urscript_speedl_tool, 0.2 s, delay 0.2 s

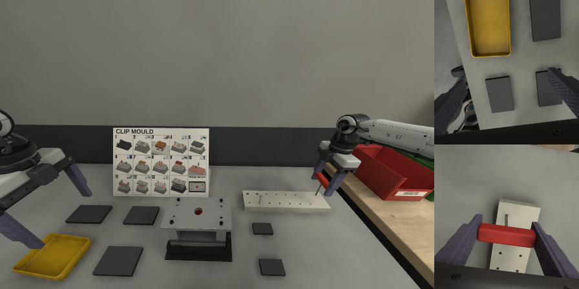R 415 433 412, 0 100 0, -1 0 -100, 75. L -397 349 229, 0 100 0, 3 0 100, 128. Base. Camera 528, 0 51 86, 100 0 0

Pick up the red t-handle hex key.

speedl(in_tool([-0.001, -0.001, -0.025, 0.00, 0.00, 0.00]), a=5) # right
rq_move(125) # right
speedl(in_tool([0.000, 0.000, 0.000, 0.00, 0.00, 0.00]), a=5) # left
rq_move(0) # left
set_base([0.000, 0.000, 0.00])
